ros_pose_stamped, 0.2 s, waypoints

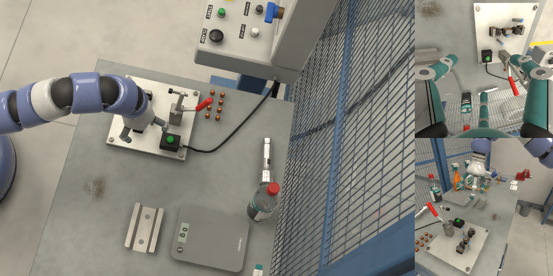R 904 -71 252, 12 19 -98, 51 83 22, 105, tips 0 -60 147, 52 30 147, -52 30 147. Camera 1049 -751 1769, 2 41 -91, 98 19 11
pose: {position: {x: 0.9038, y: -0.0706, z: 0.2521}, orientation: {x: 0.273, y: 0.956, z: 0.107, w: 0.032}}
gripper: {position: 0.1045}
thumb: {thumb_x: 0.0000, thumb_y: -0.0605, thumb_z: 0.1469}
index: {index_x: 0.0521, index_y: 0.0301, index_z: 0.1470}
middle: {middle_x: -0.0521, middle_y: 0.0301, middle_z: 0.1470}

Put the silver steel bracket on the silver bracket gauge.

pose: {position: {x: 0.9016, y: -0.1122, z: 0.2221}, orientation: {x: 0.358, y: 0.922, z: 0.136, w: 0.052}}
gripper: {position: 0.1056}
thumb: {thumb_x: 0.0000, thumb_y: -0.0603, thumb_z: 0.1469}
index: {index_x: 0.0524, index_y: 0.0303, index_z: 0.1470}
middle: {middle_x: -0.0524, middle_y: 0.0303, middle_z: 0.1470}
